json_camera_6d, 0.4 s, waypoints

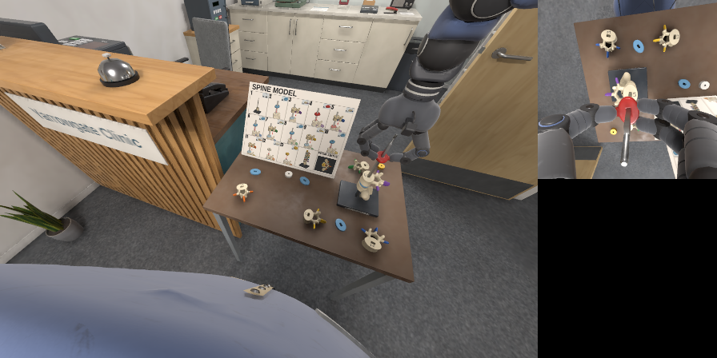R 324 -62 511, 6 64 77, -87 -34 36, 28, tips 0 -27 159, 15 23 160, -15 24 160. Base. Camera 575, 0 -63 -78
{"arm": {"position": [0.324, -0.062, 0.511], "rotation": [-0.491, 0.688, -0.534, -0.869, -0.344, 0.356], "gripper": 0.028, "thumb": [0.000, -0.027, 0.159], "index": [0.015, 0.023, 0.160], "middle": [-0.015, 0.024, 0.160]}, "base": [0.000, 0.000, 0.000]}

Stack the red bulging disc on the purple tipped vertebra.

{"arm": {"position": [0.324, -0.056, 0.518], "rotation": [-0.492, 0.689, -0.533, -0.869, -0.344, 0.357], "gripper": 0.014, "thumb": [0.000, -0.023, 0.156], "index": [0.015, 0.022, 0.160], "middle": [-0.015, 0.022, 0.159]}, "base": [0.000, 0.000, 0.000]}
